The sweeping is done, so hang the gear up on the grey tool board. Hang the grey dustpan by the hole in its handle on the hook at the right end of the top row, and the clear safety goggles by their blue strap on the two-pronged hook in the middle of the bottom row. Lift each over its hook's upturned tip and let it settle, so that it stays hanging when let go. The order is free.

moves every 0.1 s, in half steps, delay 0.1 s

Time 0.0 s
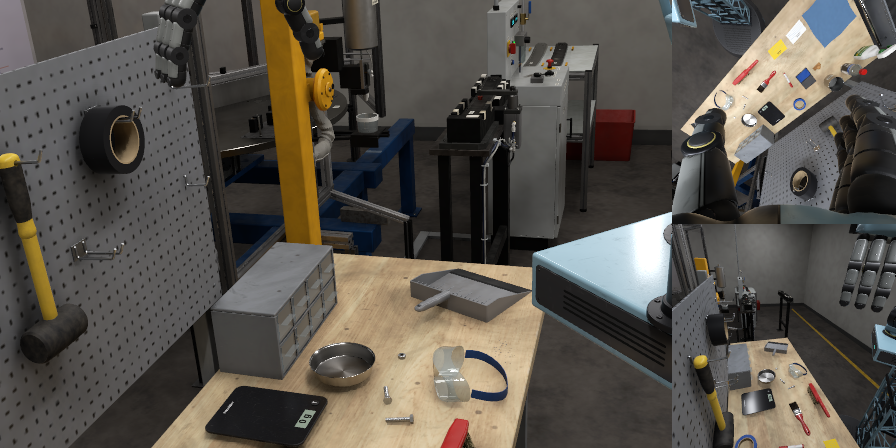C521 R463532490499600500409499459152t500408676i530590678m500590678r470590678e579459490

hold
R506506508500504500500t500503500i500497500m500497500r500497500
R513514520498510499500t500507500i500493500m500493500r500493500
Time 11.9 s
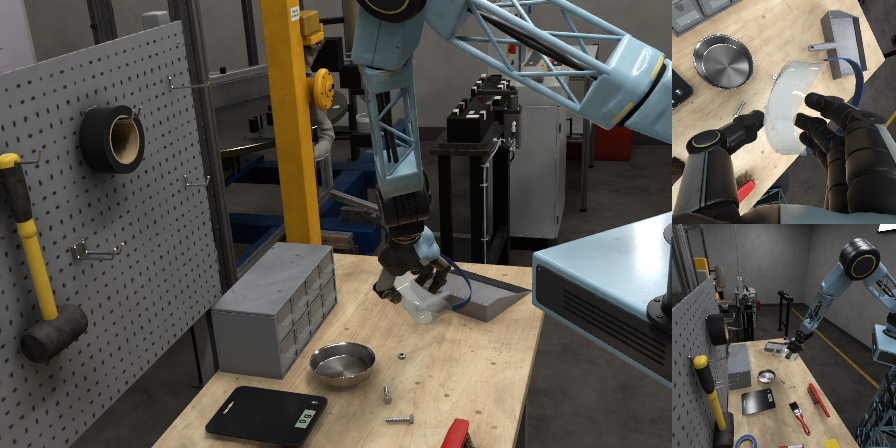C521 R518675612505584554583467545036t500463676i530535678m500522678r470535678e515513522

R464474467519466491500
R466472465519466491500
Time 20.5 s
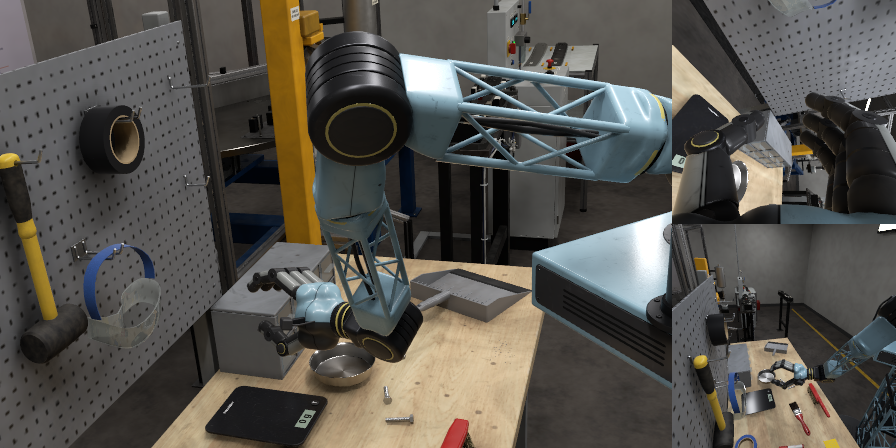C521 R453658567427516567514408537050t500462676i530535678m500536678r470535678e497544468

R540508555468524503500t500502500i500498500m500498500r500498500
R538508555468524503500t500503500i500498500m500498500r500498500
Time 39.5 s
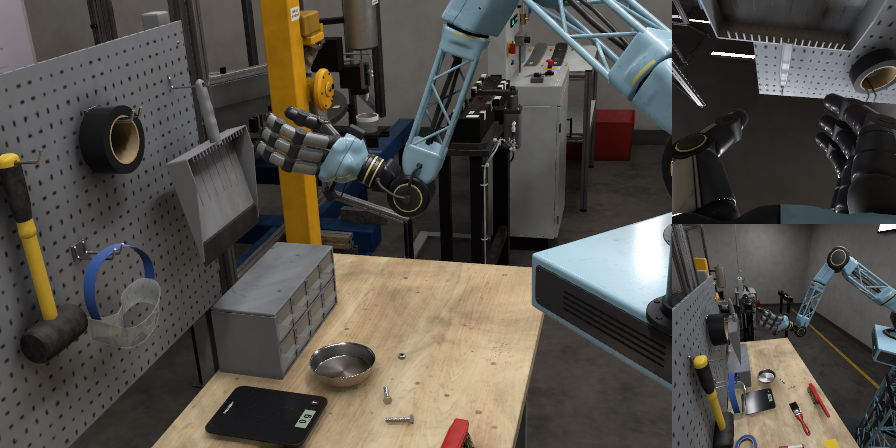C521 R464588618416453528466505406099t500438676i530560678m500560678r470560678e568515582

R500500500
hold
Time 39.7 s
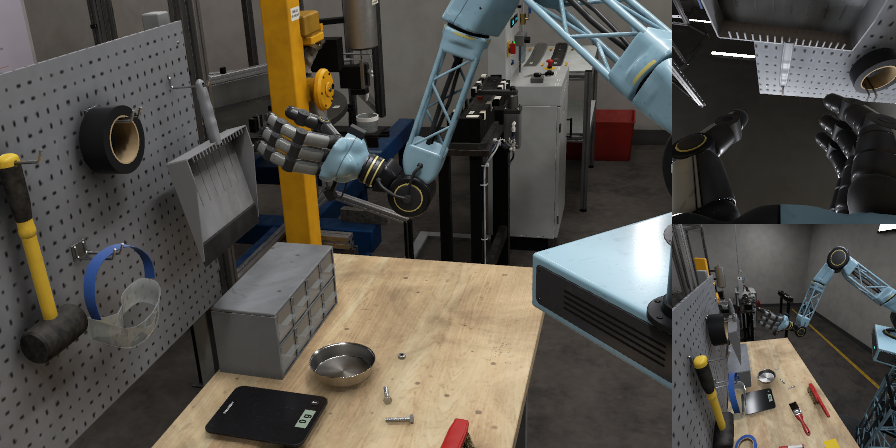C521 R464588618416453528466505406099t500438676i530560678m500560678r470560678e568515583

hold
hold
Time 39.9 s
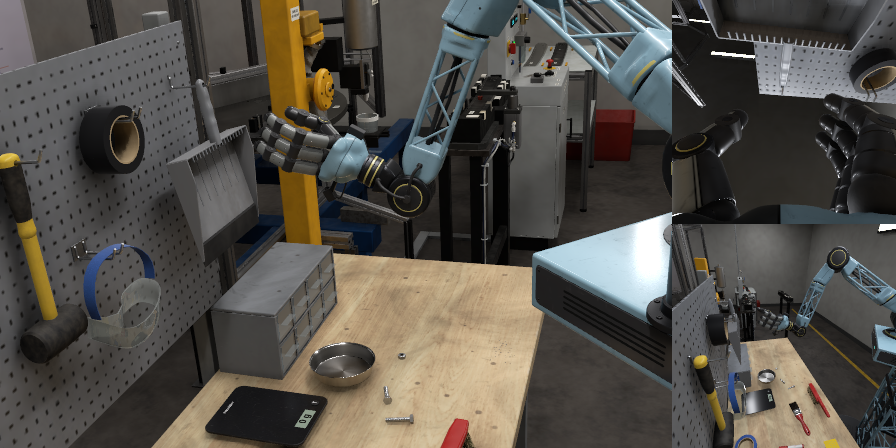C521 R464588618416453528466505406099t500438676i530560678m500560678r470560678e568515583

hold
hold
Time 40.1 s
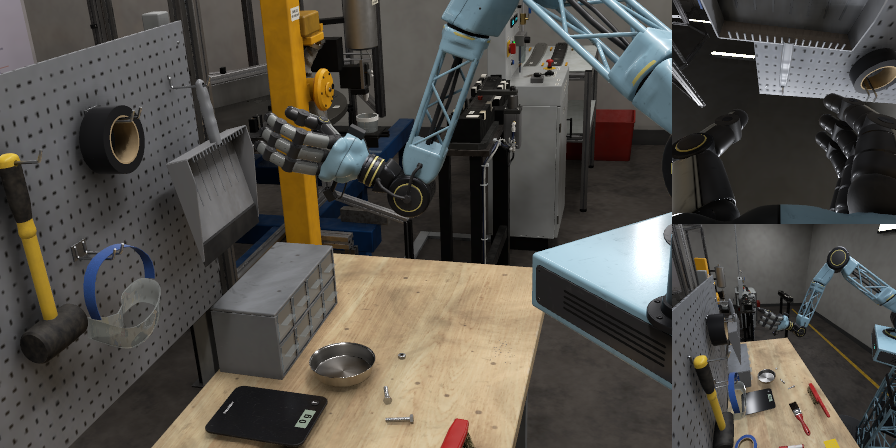C521 R464588618416453528466505406099t500438676i530560678m500560678r470560678e568515583

hold
hold
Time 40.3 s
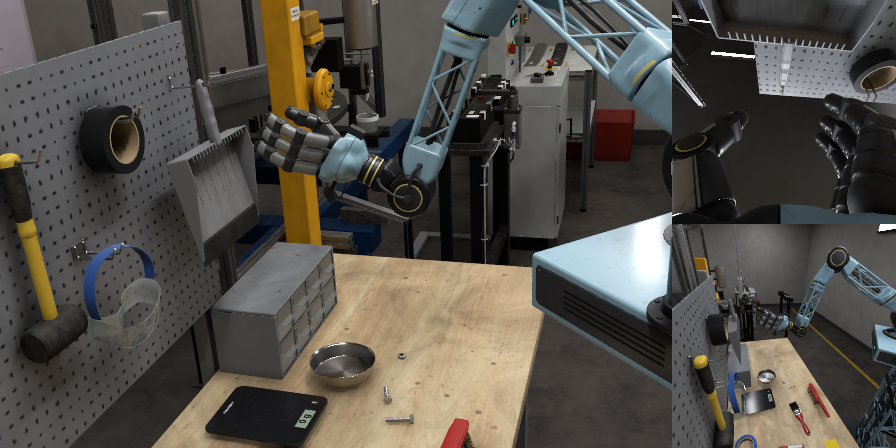C521 R464588618416453528466505406099t500438676i530560678m500560678r470560678e568515583

hold
hold
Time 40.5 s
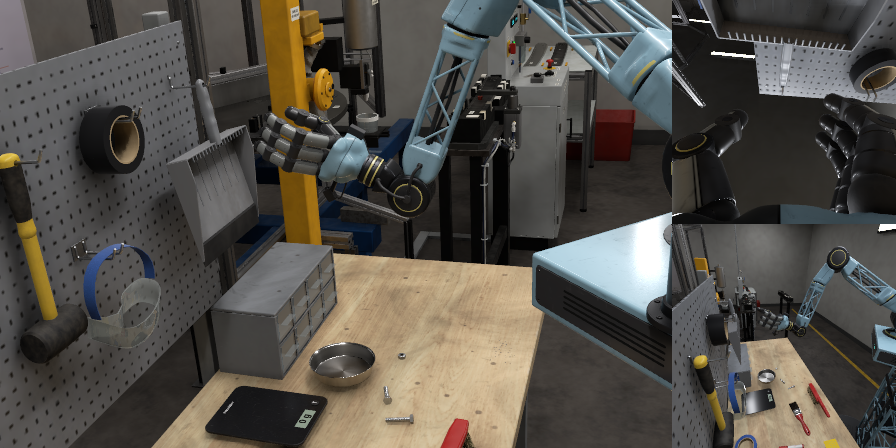C521 R464588618416453528466505406099t500438676i530560678m500560678r470560678e568515583

done
